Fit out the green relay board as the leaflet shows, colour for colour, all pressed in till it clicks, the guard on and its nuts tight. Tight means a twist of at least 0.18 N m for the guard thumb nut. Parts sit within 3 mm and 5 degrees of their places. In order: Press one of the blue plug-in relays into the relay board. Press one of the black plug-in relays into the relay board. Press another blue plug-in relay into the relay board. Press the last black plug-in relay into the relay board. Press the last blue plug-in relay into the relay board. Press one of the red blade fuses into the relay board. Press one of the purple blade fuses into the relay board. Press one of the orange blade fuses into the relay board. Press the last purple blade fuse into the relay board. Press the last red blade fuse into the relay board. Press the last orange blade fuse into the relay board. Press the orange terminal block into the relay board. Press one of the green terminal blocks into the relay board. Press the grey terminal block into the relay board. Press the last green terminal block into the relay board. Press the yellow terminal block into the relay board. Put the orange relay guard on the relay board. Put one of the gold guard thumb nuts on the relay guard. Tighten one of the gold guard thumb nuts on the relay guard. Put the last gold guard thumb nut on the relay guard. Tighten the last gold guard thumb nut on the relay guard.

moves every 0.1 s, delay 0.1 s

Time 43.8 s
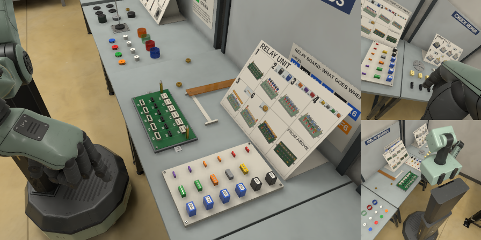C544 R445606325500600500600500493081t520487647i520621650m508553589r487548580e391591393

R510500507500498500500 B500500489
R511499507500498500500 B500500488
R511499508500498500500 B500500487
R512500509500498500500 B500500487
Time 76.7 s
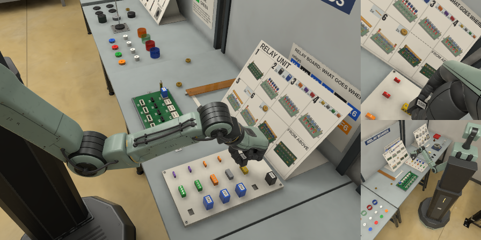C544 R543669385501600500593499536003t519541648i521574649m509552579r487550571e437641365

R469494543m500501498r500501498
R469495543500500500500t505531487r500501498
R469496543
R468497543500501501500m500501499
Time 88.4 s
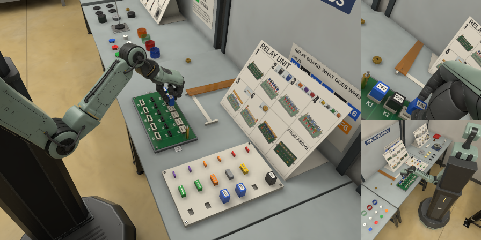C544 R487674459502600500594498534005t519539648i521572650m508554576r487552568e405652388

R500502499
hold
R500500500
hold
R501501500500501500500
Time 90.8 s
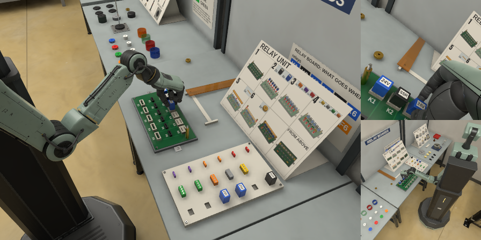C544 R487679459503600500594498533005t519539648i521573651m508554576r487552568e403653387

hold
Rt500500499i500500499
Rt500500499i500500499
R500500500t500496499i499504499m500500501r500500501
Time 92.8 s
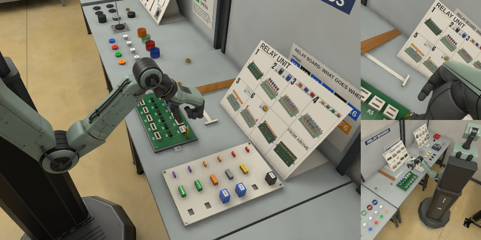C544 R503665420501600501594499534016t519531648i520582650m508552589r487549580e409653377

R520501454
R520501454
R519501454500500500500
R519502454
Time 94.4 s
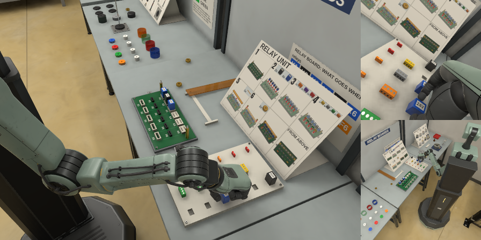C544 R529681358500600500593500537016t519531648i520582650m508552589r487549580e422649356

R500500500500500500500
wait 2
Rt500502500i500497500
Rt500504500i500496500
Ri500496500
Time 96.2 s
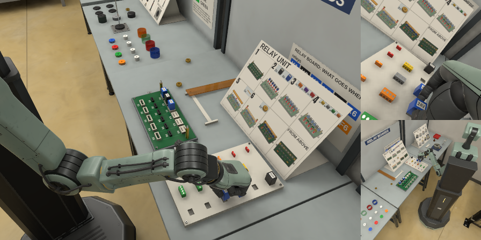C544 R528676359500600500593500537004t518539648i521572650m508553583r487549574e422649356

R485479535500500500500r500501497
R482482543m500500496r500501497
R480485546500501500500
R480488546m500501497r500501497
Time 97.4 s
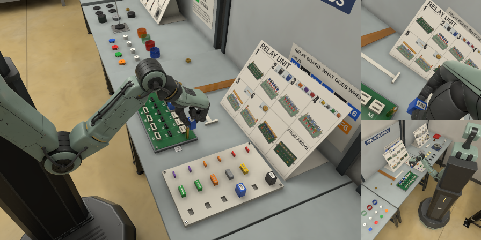C544 R504660417502600500594498534004t518539648i521572650m508554576r487551568e412652375

R480498547500500500500
R480502546
R481505546
R483510539501500500500
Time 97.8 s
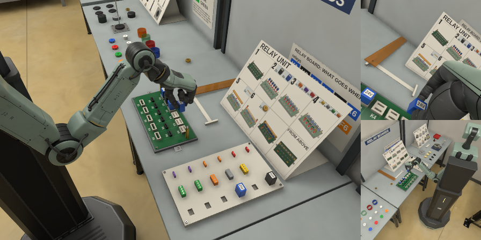C544 R496660438502600500594498534004t518539648i521572650m508554576r487551568e410652382

R488517529
R493522516
R497523506t507532487i506468485r500501500
R499521501
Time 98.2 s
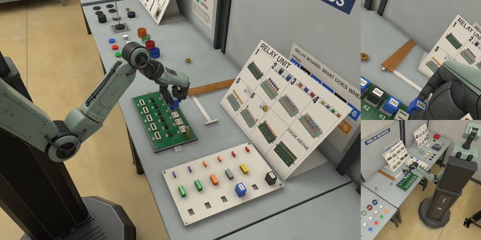C544 R491668449502600500594498534004t519539648i521572650m508554576r487551568e407652386

R500517499
R500511499
hold
R500501500
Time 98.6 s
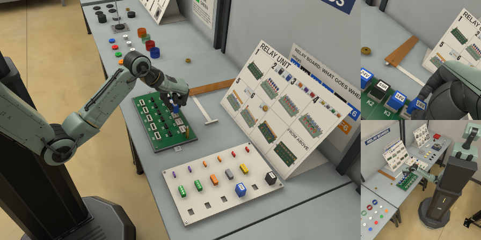C544 R491675449502600500594498534004t519539648i522572650m508554576r487552568e404653383

R500500500500501499500
hold
R500499500500500500500
R500500500500501500500
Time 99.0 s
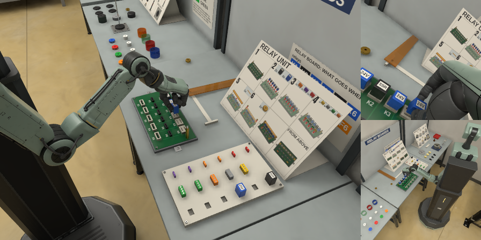C544 R491675449502600500594498533004t519539648i522572650m508554576r487552568e403653383

R500502500501503500500
R500504500501503501500
R500506499
R500508500500501500500
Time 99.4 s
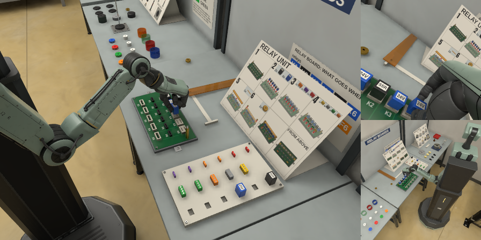C544 R491676449502600501595498530004t519539648i522572650m508554576r487552568e403653383

R500509500t507532487m500501499
R500509500
R500511500
R500514500
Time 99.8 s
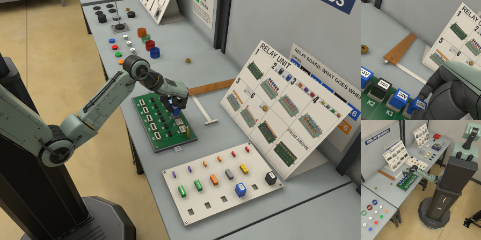C544 R491678449502600502596497529005t520539648i522572650m508555576r487552568e403654383

R500516499
R500514499t504532487i505468485
R500505500
R500501500
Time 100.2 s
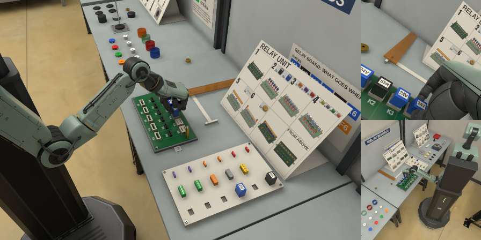C544 R491680449502600502596497529005t519539648i522572650m508555576r487552568e402654382

R500498500
R500497499
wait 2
Rt502517495i502483494
Rt501500500i500499500
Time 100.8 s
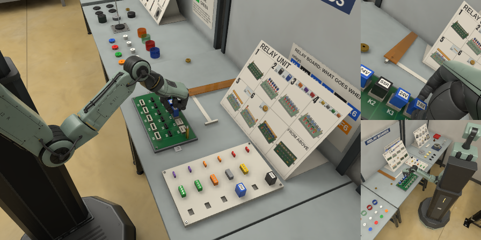C544 R491679449502600501596498529005t519539648i522572650m508555575r487552568e402654383

Rt500499500i500501500
hold
Rt500500499i500500499
Ri500500499
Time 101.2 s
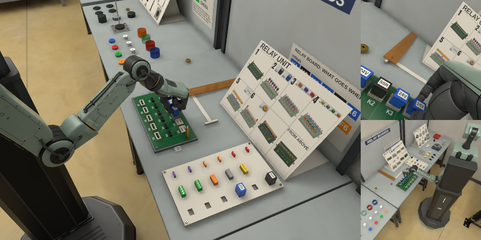C544 R491679449502600501596498529009t519537648i521575650m508555575r487552568e402654383

Rt500496500i500504500m500500501r500500501
Rt500493500i499507500m500501504r500498505
Rt501494501m500499506r500499506
Rt501497501i499503500m500498509r500499506
R500495500m500499505r500499506
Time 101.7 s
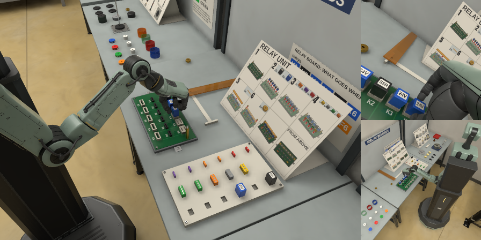C544 R491679449502600501596498529018t519531648i521581650m508555579r487550572e402654383

R500487500t500501500r500498505
R504481496m500500503r500499504
R511478489m500500503
R521480479500499500500
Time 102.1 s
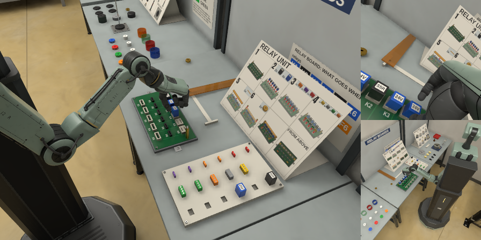C544 R492674449502600501596498529017t520531649i520582650m508553584r487548578e404653384

R531484469m500500503r500500501
R537489464499499501500
R539493462499499501500
R539494462500499500500m500500501
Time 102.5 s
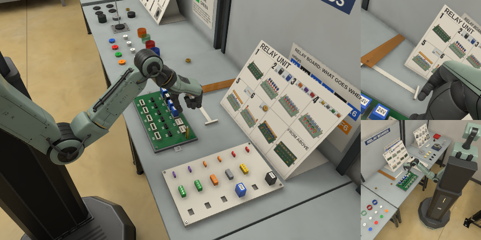C544 R504667436501600501595499531017t520531649i520582650m508553588r487549580e412651383

R539496462500499500500
R539498462500499500500
R539499462499499499500
R539500462499499499500
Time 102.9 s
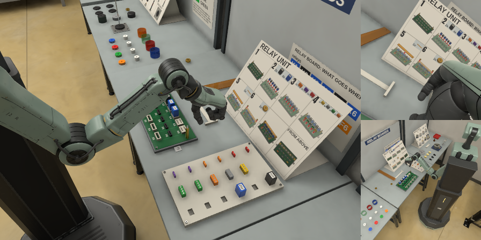C544 R522665419500600501595499533017t520531649i520582650m508553589r487549580e423647378

R538501462500499500500
R538501462500499500500
R539502462
R539504462500499499500
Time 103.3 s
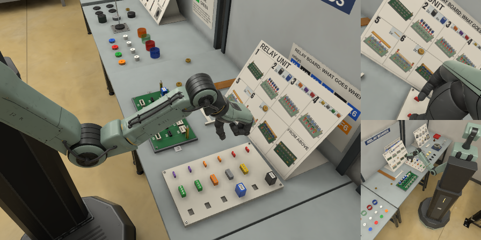C544 R539665402500600501594500535017t520531649i520582650m508553589r487549580e435642373

R538505462
R538507463499499499500
R537511464
R533515468
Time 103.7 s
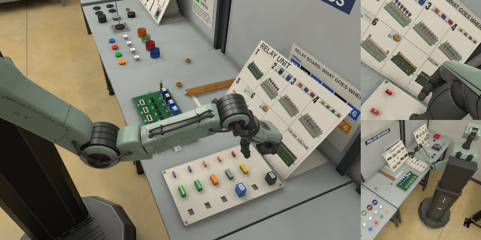C544 R556668385499600500593501536017t520531649i520582650m508553589r487549580e447633366

R525520476500500499500
R515523486
R505524495
R500519500
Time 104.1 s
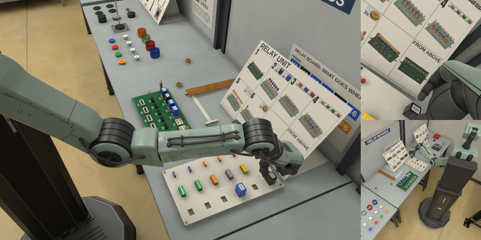C544 R567676373499600500593501537017t519531649i520581650m508553589r487549580e456625360

hold
hold
hold
hold
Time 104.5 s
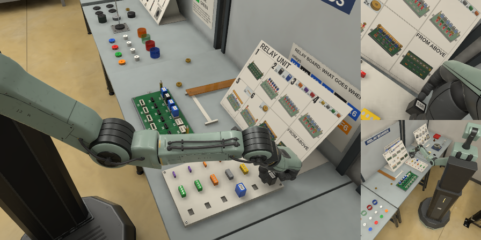C544 R567681373500600500593500537017t519531649i520581650m508553589r487549580e455625360

Rt500503500i500498500
R500501501t500504500i500496500
Rt500504500
Rt500504500i500496500
Rt500504500i500496500
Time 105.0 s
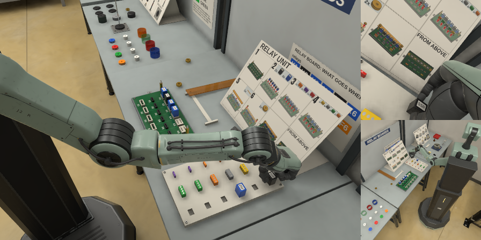C544 R567681373500600500593500537012t520535649i521578650m508553589r487549580e455625361

Ri501496500
Rt500504500i501496500
Rt500501500i500499500
Rt501513496i502488496m500500498r500500498
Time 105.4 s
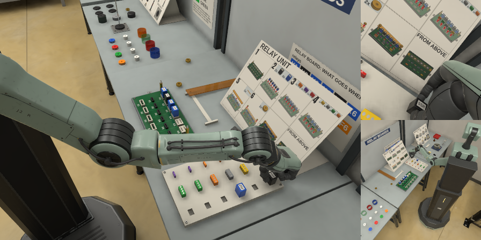C544 R567681373500600500593500537007t520537649i521575650m508553589r487549580e455625361

Rt502525491i504476491m500500496r500500496
Rt504534486i506468486
Rt504532487m500500496r500500496
R500497500t504532486i506468485m500500496r500500497
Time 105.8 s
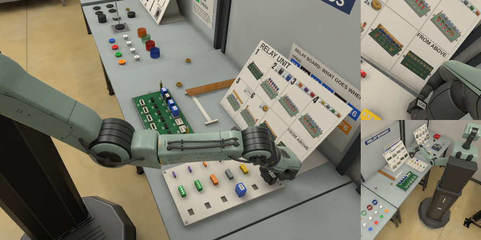C544 R567681373500600500593500537004t519540648i521573650m508553586r487549576e455625361

R500491500m500500496r500500497
R496484503m500500496r500501497
R488479510
R479479518m500500496r500501497
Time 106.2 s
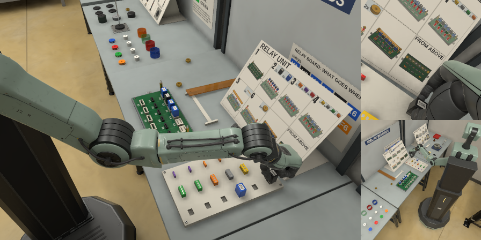C544 R567677374500600500593500537004t519541648i521574650m508553581r487549573e455626361

R471482526
R465486532m500500497r500501497
R462490534m500501498
R461493535500501500500
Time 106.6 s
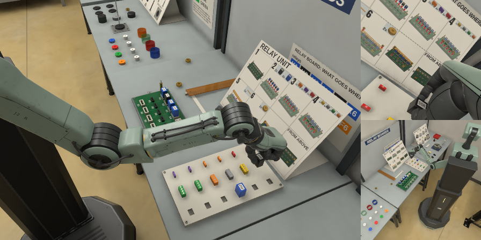C544 R555669384501600500593499536004t519541648i521574650m508553577r487550570e445635366

R461494536m500501499r500501499
R461495536
R461497536501500501500
R460498536501501501500
